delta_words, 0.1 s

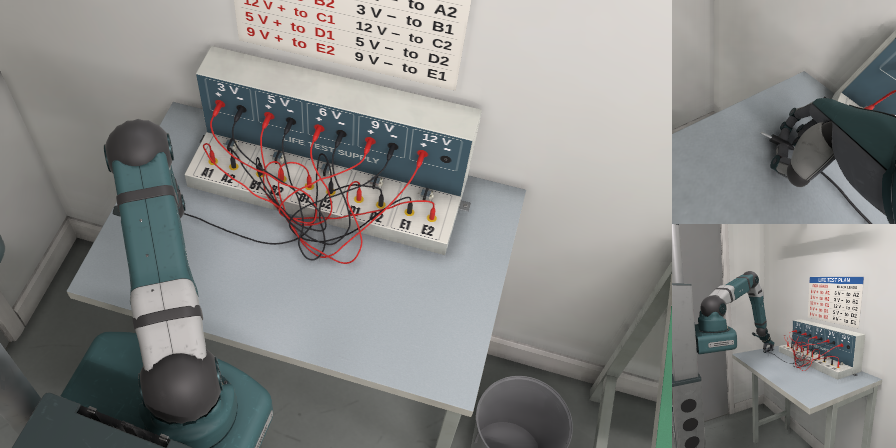R -377 1523 1042, -25 97 2, 9 0 100, 0, tips 18 36 104, 23 55 106, 7 43 70. Base. Camera 1517, 0 83 55, 100 0 0

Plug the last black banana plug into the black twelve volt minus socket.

R down 1 tipaway 0t501513494i498488494m500500498 B500500500
